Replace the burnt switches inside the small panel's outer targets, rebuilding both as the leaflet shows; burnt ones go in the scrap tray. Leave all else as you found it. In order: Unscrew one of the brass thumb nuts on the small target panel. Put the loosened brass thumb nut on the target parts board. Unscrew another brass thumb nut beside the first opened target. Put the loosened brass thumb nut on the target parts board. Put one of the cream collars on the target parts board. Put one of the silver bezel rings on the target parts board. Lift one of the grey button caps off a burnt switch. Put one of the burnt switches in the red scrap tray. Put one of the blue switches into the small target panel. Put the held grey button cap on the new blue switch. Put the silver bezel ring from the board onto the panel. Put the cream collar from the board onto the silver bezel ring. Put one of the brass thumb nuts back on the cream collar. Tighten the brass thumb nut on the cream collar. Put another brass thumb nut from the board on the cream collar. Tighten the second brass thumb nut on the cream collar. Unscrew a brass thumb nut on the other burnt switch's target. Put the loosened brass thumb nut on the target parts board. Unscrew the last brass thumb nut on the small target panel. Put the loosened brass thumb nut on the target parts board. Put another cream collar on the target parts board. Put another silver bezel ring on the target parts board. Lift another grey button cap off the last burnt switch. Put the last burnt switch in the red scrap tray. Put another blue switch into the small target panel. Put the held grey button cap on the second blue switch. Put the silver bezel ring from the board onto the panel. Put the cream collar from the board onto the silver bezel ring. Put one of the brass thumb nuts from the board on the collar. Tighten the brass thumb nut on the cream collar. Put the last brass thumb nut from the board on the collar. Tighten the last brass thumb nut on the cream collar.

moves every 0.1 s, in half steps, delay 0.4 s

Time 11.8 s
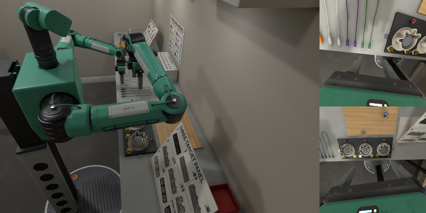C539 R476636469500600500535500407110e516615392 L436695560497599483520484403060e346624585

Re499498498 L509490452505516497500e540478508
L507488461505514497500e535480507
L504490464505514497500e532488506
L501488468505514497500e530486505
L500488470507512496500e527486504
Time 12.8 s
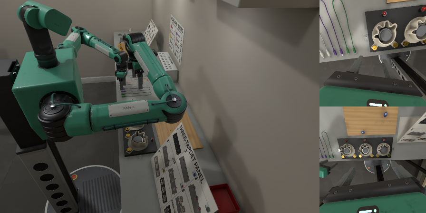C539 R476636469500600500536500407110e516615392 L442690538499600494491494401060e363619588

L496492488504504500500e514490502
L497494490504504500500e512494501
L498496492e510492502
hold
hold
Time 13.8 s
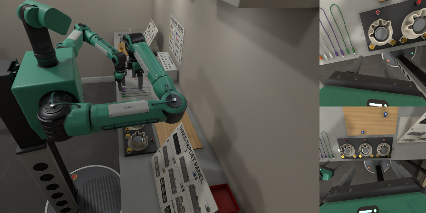C539 R476636469500600500536500407110e516615392 L441689533500600500482500402060e369614588

L498504496500516500500
L499504498500518500500
L499504498500522500500
L499504498502524499500
L500504496502524499500
L500504496500524500496
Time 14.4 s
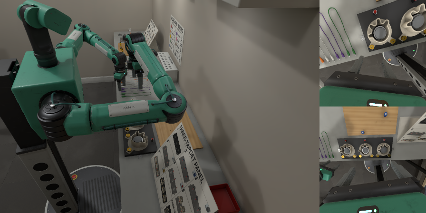C539 R476636469500600500535500407110e516615392 L441689533500600500472499404057e369614588

L501506497500526500500
L499506498500528500495
L499506498500530500505
L499504498500530500490
L498504496500530500500
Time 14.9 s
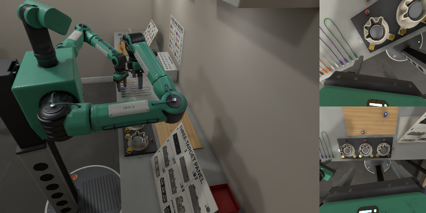C539 R476636469500600500535500407110e516615392 L441691533500600500454500411057e370615588

L498504496500530500500
L499506498500532500500e507492501
L499506498500532500500e507492501
L499506498502530499500
L499508498502528499500
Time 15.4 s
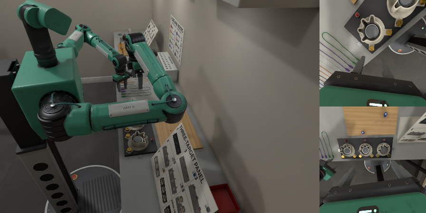C539 R476636469500600500535500407110e516615392 L441693533500600500432500427047e370615588

L497506499500530500503
L497506499500528500500
L498506501500528500495
L500504500500526500500
L499504498500524500500
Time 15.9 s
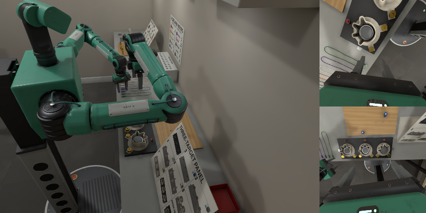C539 R476636469500600500535500407110e516614392 L441695533500600500412500452047e371615589

L500504496500524500500
L499504498500522500500
L499502498500520500500
L499502498502516499500
L498502496502514499500
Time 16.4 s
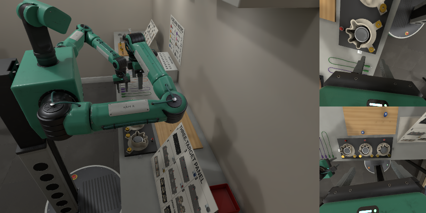C539 R476636469500600500536500407110e516614392 L441697534499600500403499475045e371615589

L498500496
hold
hold
L498500496499508498503
L498502496500514500500
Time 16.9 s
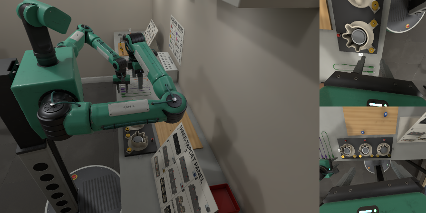C539 R476636469500600500535500407110e516614392 L441698534500600500400500490045e372616589

L498502496500516500495
L499502498500518500494
L499504498500520500500
L499504498500522500500
L499504498500524500500
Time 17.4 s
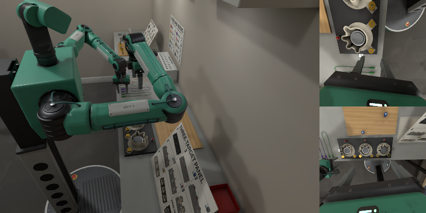C539 R476636469500600500535500407110e516614392 L441699534500600500400500496048e372616589

L499506498500526500500
L499506498500526500503
L499506498500528500497
L499506498500528500500
L498506496502528499500
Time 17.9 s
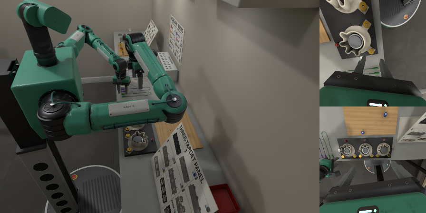C539 R476636469500600500535500407110e516614392 L441700534500600500402500518042e372616589

L498506496502530499500
L498506496500532500500e510496502
L501508497500532500500e510494502
L501506497500530500497
L498506496500530500500
